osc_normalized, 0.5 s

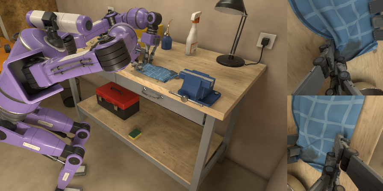R 547 96 917, 31 31 -90, -64 -63 -44, 0. L 600 193 920, -18 -17 -97, -78 -57 24, 0. Camera 517 -917 1397, 5 83 -55, 100 -6 0

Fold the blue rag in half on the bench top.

[-0.002, -0.003, -0.013, 0.000, 0.000, 0.000, 1.00, 0.001, 0.004, 0.000, -0.008, 0.006, 0.006, 0.95]
